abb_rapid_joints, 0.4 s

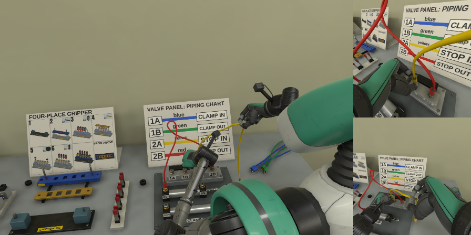R joints 73 49 -58 119 50 -74 97, 523 -69 1161, 21 58 -79, 94 -34 0, 0, tips 18 38 106, 19 54 109, 7 45 63, -10 43 56, -22 42 51. L joints 43 20 -46 90 6 -70 92, 623 63 957, 34 -41 -84, -81 -58 -5, 3, tips 16 -34 124, 16 -59 125, 7 -45 62, -10 -43 56, -22 -42 51. Torso joints 325. Base. Camera -272 415 1673, 85 -26 -45, -32 -95 -6
T_ROB_R: MoveAbsJ [72.6,48.9,-57.6,119.3,50.2,-74.0,97.1], vmax, fine, tool0;
T_ROB_R: g_MoveTo 0.0;
T_ROB_R: Set_thumb [17.6,38.3,106.1];
T_ROB_R: Set_index [18.8,53.7,108.6];
T_ROB_R: Set_middle [6.7,45.0,62.7];
T_ROB_R: Set_ring [-9.8,42.9,55.6];
T_ROB_R: Set_little [-21.8,41.7,50.9];
T_ROB_L: MoveAbsJ [42.6,20.4,-45.7,90.4,6.2,-69.6,91.8], vmax, fine, tool0;
T_ROB_L: g_MoveTo 2.6;
T_ROB_L: Set_thumb [15.7,-34.2,123.9];
T_ROB_L: Set_index [15.9,-58.7,124.9];
T_ROB_L: Set_middle [6.9,-44.9,62.4];
T_ROB_L: Set_ring [-10.1,-43.3,56.0];
T_ROB_L: Set_little [-21.8,-41.9,51.1];
Set_torso [325.5];
Set_base [0.0,0.0,0.0];

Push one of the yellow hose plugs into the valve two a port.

T_ROB_R: MoveAbsJ [73.6,49.2,-58.7,119.0,50.6,-73.5,97.4], vmax, fine, tool0;
T_ROB_R: Set_thumb [18.7,46.0,102.1];
T_ROB_R: Set_index [20.3,45.9,103.5];
T_ROB_R: Set_middle [6.7,44.8,63.3];
T_ROB_R: Set_ring [-9.9,43.1,55.3];
T_ROB_R: Set_little [-21.5,41.7,51.0];
T_ROB_L: MoveAbsJ [42.6,20.9,-47.1,89.5,6.2,-68.5,93.1], vmax, fine, tool0;
T_ROB_L: g_MoveTo 0.0;
T_ROB_L: Set_thumb [16.8,-51.1,117.7];
T_ROB_L: Set_index [18.7,-40.8,118.0];
T_ROB_L: Set_middle [6.9,-44.9,62.3];
T_ROB_L: Set_ring [-10.1,-42.8,55.8];
T_ROB_L: Set_little [-21.9,-41.8,51.5];
